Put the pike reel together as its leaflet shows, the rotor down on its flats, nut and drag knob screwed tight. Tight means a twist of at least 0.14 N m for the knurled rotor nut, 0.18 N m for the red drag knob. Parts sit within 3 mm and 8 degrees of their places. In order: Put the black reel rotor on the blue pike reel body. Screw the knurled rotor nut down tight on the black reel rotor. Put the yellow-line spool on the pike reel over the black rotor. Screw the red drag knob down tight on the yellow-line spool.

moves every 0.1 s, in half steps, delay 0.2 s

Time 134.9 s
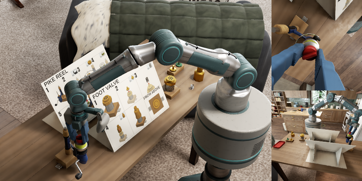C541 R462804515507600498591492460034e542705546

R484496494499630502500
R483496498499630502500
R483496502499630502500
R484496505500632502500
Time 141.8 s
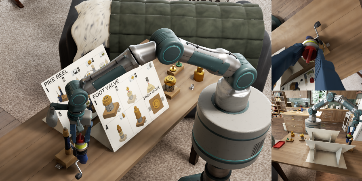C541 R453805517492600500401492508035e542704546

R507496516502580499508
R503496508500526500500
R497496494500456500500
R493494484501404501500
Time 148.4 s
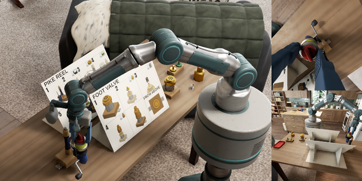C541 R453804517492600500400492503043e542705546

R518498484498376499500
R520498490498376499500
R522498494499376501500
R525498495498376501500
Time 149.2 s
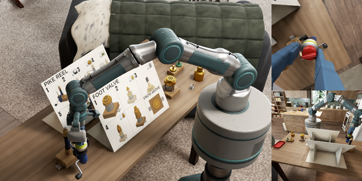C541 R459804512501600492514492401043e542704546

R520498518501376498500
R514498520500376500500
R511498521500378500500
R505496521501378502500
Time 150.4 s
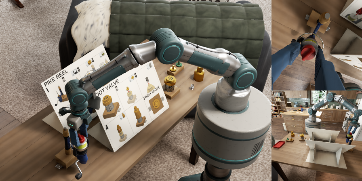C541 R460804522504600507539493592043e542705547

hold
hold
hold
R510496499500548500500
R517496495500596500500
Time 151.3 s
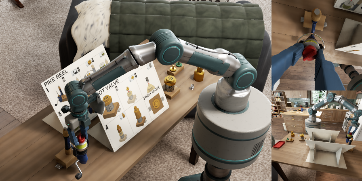C541 R462805519505600505577493563035e542705546

R506494483500626500500
R503494482500626500500
R499496484498626500500
R494496485498626501500
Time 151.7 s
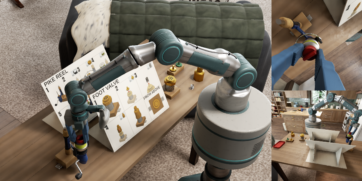C541 R463805516507600499598493482035e542705546

R491496489500626500500
R488496492499626498500
R486496495500626500500
R485496500499626502500
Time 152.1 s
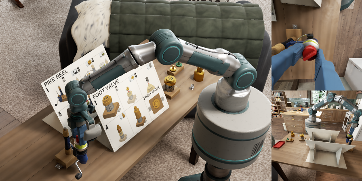C541 R460805513504600494550493414035e542705546

R485494503500626502500
R484494506500626500500
R486494511498626500500
R489494514499620503500
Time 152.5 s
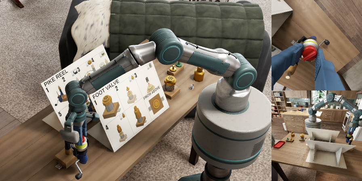C541 R457805512498600493467493406035e542705546

R493494511501590502500
R496494507500560503500
R500496504499542502500
R500496504499538502500
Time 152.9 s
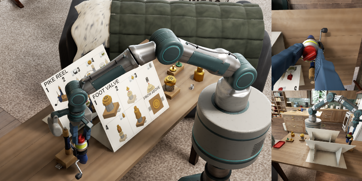C541 R454805514494600496413493451035e542705546

R500496504499538502500
R500496506499540502500
R500496506499540502500
R501496506500538500500
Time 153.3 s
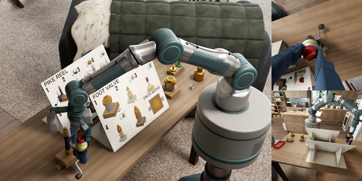C541 R454805515493600498402493480035e542705546

R501496504500530502500
R504496500500498500500
hold
hold
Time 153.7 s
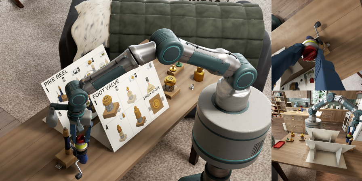C541 R453805516493600499400493498035e542705546

hold
hold
R502496500500508502500
R502494500500518502500
R502494502500524502500
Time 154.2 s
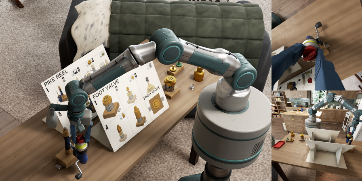C541 R453805516493600499401493493035e542705546

R502494502500524502500
R502494500500518502500
hold
hold
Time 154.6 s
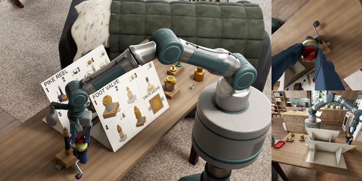C541 R453805517492600500400492506035e542705546

R502494502500516502500
R500494504500528500500
R500494504500524500500
R501494504500512502500
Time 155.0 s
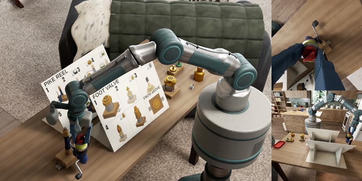C541 R453805517492600501401492514035e542705546

hold
hold
R503496503500516500490
R503496505500532500500
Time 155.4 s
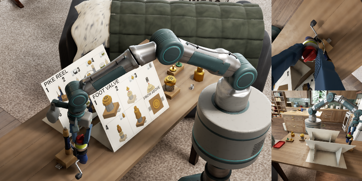C541 R454805517492600502403492522034e542705546

R506496507500540500500
R506496506500538500500
R505496507500526500500
hold
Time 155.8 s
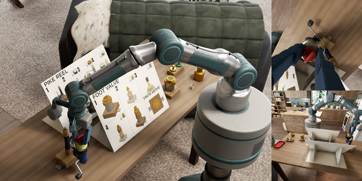C541 R454805518493600503409492540033e542705546

hold
R502496504500504500514
R501494506500504500510
R501492506
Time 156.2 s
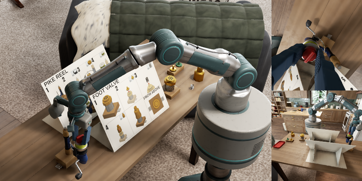C541 R454805518493600504412492547033e542705546

R503486501
R504466498
R506442499
R514422501499500498500
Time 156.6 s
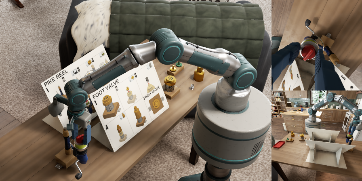C541 R453803519493600504413492548043e542705546

R526416506498500496519
R554418516497500495500
R579426523495500491527
R579440523495500491500
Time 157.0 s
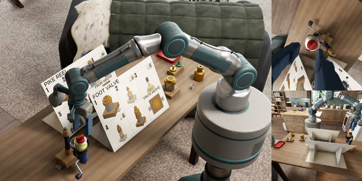C541 R456788520494600503413494548048e546698548

R560458517495500491500
R533480509
R514492504
hold
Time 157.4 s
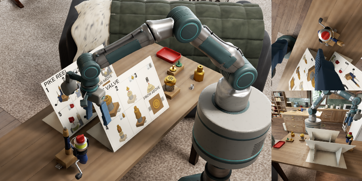C541 R470778524499600499412499548070e556684552

hold
hold
hold
hold
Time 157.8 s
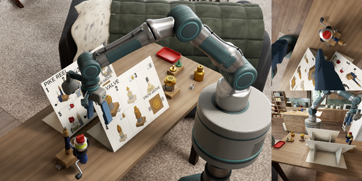C541 R470778524500600499412500548070e557684553

hold
hold
hold
hold
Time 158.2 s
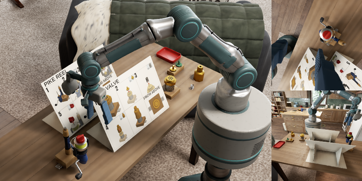C541 R470778524500600499412500548070e557684553

hold
hold
hold
hold
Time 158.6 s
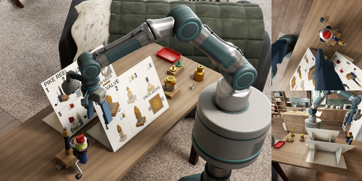C541 R470778524500600499412500548070e557684553

done
